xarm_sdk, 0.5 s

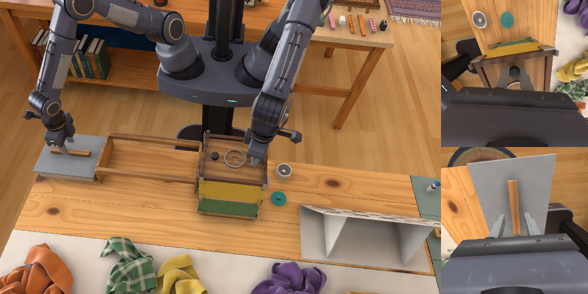R 409 -493 99, 0 0 -100, -100 0 0, 42. L 487 145 263, 0 0 -100, 97 -25 0, 22. Camera 1058 41 1122, -57 -1 -82, -9 99 6
right.set_servo_cartesian([409.1, -492.6, 99.2, -180.0, 0.0, -89.9])
right.set_gripper_position(323)
left.set_servo_cartesian([486.7, 144.8, 262.5, -180.0, 0.0, 75.6])
left.set_gripper_position(172)

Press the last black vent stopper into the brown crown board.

right.set_servo_cartesian([409.4, -492.7, 99.1, -180.0, 0.0, -89.9])
left.set_servo_cartesian([485.8, 142.9, 264.1, -179.7, 0.1, 75.2])
left.set_gripper_position(257)
